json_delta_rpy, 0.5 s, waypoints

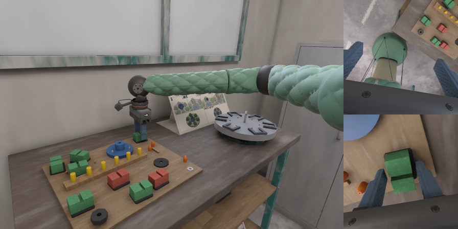R 725 -548 37, 0 0 -100, 88 -48 0, 46. L 638 -24 532, 0 0 -100, 0 -100 0, 110. Camera 272 71 401, 42 -84 -33, -89 -46 4

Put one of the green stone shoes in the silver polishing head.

{"right": {"position": {"x": 0.3, "y": 0.5, "z": 0.1}, "rotation": {"roll": 0.0, "pitch": 0.0, "yaw": -0.5}, "grip": 0.18}, "left": {"position": {"x": 0.1, "y": 0.0, "z": -0.1}, "rotation": {"roll": -0.1, "pitch": 0.0, "yaw": 0.0}}}
